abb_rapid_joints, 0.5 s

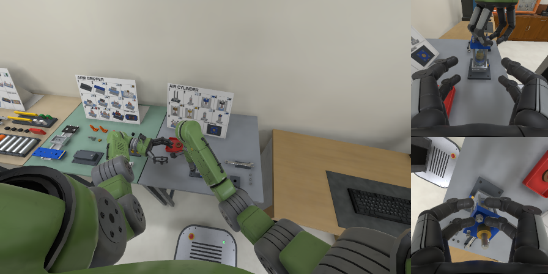R joints -43 16 21 79 114 155 127, 427 121 151, 0 0 -100, 87 50 0, 14, tips 18 -15 130, 18 15 131, -18 16 131, -18 -15 131. L joints 39 16 45 8 134 -165 41, 461 259 160, 0 -97 -26, -100 0 0, 72, tips 18 44 147, 18 -44 147, -18 -43 147, -18 44 146. Torso joints 812. Base. Camera 106 13 829, 58 8 -81, 14 -99 0
T_ROB_R: MoveAbsJ [-42.6,16.3,20.5,78.8,114.0,154.9,126.6], vmax, fine, tool0;
T_ROB_R: g_MoveTo 14.4;
T_ROB_R: Set_thumb [18.5,-15.4,130.3];
T_ROB_R: Set_index [18.4,15.0,130.8];
T_ROB_R: Set_middle [-18.4,15.8,130.6];
T_ROB_R: Set_ring [-18.4,-15.5,130.5];
T_ROB_L: MoveAbsJ [38.6,16.3,44.9,8.3,134.1,-164.7,41.1], vmax, fine, tool0;
T_ROB_L: g_MoveTo 72.2;
T_ROB_L: Set_thumb [18.4,44.0,146.6];
T_ROB_L: Set_index [18.4,-44.2,146.7];
T_ROB_L: Set_middle [-18.4,-43.4,146.9];
T_ROB_L: Set_ring [-18.4,44.3,146.4];
Set_torso [812.0];
Set_base [0.0,0.0,0.0];

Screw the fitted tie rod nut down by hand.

T_ROB_R: MoveAbsJ [-42.3,9.2,31.0,74.8,115.2,153.6,83.1], vmax, fine, tool0;
T_ROB_R: Set_thumb [18.4,-15.7,130.5];
T_ROB_R: Set_index [18.4,15.2,131.0];
T_ROB_R: Set_middle [-18.4,15.8,130.3];
T_ROB_R: Set_ring [-18.4,-15.8,130.5];
T_ROB_L: MoveAbsJ [38.6,16.4,44.7,8.3,134.0,-164.7,41.1], vmax, fine, tool0;
T_ROB_L: g_MoveTo 71.9;
T_ROB_L: Set_thumb [18.4,43.9,146.6];
T_ROB_L: Set_index [18.4,-44.3,146.7];
T_ROB_L: Set_middle [-18.4,-43.7,146.9];
T_ROB_L: Set_ring [-18.4,43.9,147.2];
